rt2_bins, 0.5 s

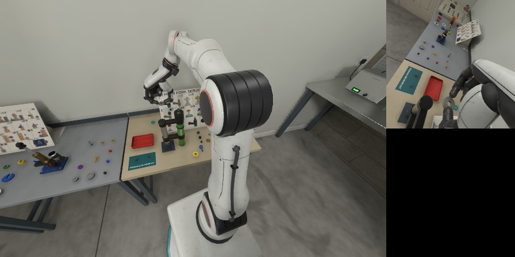R 594 65 1105, -3 -6 -100, 39 92 -7, 14, tips 25 40 155, 25 88 157, 9 63 93, -14 59 83, -31 58 75. Base. Head -23 48. Camera 14 126 1521, 62 -26 -74, -39 -92 0

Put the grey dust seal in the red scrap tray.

0 154 175 52 110 136 181 255 128 131 127 129 125 127 128 129 126 128 128 126 128 129 126 128 128 128 128 128
